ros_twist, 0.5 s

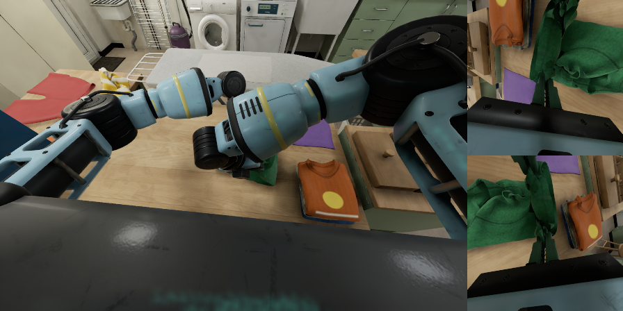R 402 -47 905, 25 -58 -77, -8 -81 58, 4. L 532 -62 905, -14 -57 -81, 8 81 -58, 4. Base. Head 6 57. Camera 168 7 1331, 54 5 -84, 10 -100 0

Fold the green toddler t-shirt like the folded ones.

right_twist: {linear: {x: 0.009, y: 0.062, z: -0.059}, angular: {x: -0.07, y: 0.01, z: 0.01}}
right_gripper: {position: 0.004}
left_twist: {linear: {x: 0.009, y: 0.061, z: -0.056}, angular: {x: -0.06, y: 0.00, z: 0.00}}
left_gripper: {position: 0.005}
cmd_vel: {linear: {x: 0.000, y: 0.000}, angular: {z: 0.000}}
head: {pan: 0.00, tilt: 0.00}
